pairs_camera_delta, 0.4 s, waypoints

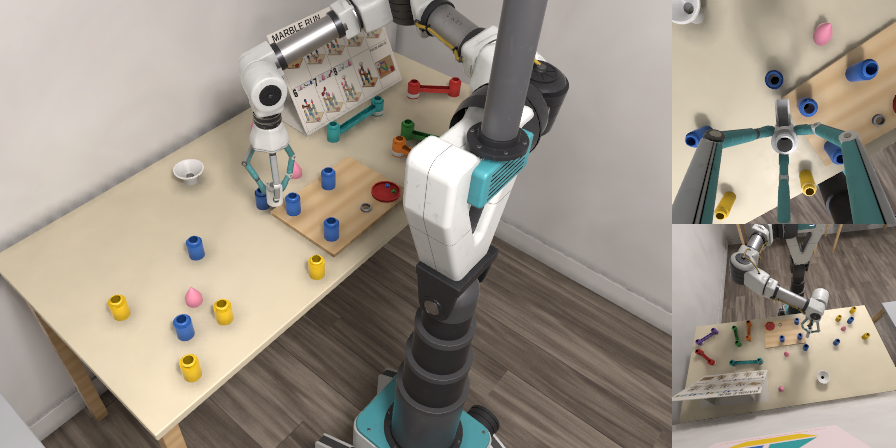R -146 -76 1462, -1 70 72, 96 20 -18, 30, tips 0 -21 198, 19 11 199, -18 10 199. Base. Camera 1873, 0 -70 -71

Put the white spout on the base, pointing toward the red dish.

position x=+107 y=-14 z=+26 rotation rx=-0.1 ry=+20.8 rz=+20.5 grip=-15 thumb thumb_x=+0 thumb_y=+11 thumb_z=-3 index index_x=-18 index_y=-10 index_z=-7 middle middle_x=+16 middle_y=-8 middle_z=-5 | base forward=-1 left=+1 turn_left=+0.0
